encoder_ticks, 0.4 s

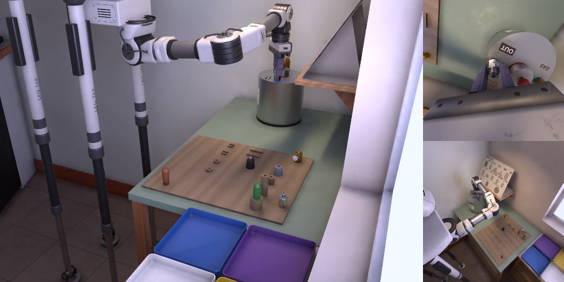R joints 12 97 -81 95 -83 98 -134, 669 310 227, 0 0 -100, -61 79 0, 26. Torso joints 666. Base. Camera 1095 -1257 741, -37 81 -46, 91 41 0
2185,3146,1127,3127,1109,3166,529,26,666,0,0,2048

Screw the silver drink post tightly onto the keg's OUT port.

2189,3172,1103,3128,1131,3140,1088,20,666,0,0,2048
